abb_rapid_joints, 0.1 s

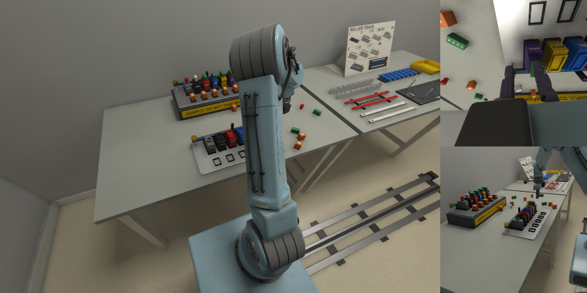R joints 1 33 -46 104 11 65 95, 466 -267 120, 0 0 -100, -15 99 0, 29. Torso joints 452. Base. Head -20 50. Camera 12 158 615, 60 -23 -77, -35 -94 0
MoveAbsJ [0.8,33.0,-46.0,104.0,10.9,64.5,95.0], vmax, fine, tool0;
g_MoveTo 29.1;
Set_torso [451.9];
Set_base [0.0,0.0,0.0];
Set_head [-20.5,49.9];

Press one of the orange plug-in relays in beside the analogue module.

MoveAbsJ [9.4,32.4,-42.0,106.5,11.1,60.1,80.5], vmax, fine, tool0;
g_MoveTo 34.8;
